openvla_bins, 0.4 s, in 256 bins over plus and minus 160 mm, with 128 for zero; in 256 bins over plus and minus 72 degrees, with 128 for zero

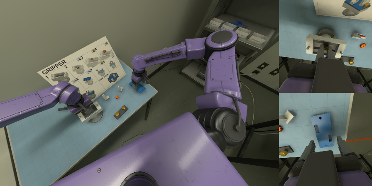R -2 -60 699, 0 50 87, 66 -65 37, 76. L -292 103 564, 0 50 86, 73 -59 34, 14. Camera 627, 0 -50 -87

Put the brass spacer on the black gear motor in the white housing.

128 128 128 128 128 128 206 128 129 130 128 128 128 0
